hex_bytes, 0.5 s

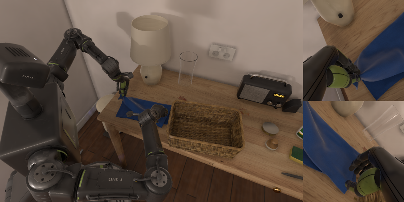R 15 808 617, 18 97 13, 28 -18 94, 22, tips 15 29 124, 21 65 126, 4 65 125, -12 66 122, -27 68 109. L -178 736 742, -11 96 -26, -39 -29 -88, 0, tips 15 -39 126, 22 -52 126, 3 -49 125, -12 -47 121, -28 -49 109. Camera 863, -2 73 68, 100 3 0

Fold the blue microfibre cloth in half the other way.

7F180E957719892872C55800800800800800800800800800800800800800800800800800800800800800FFF800800800800800800800800800800800800800800800
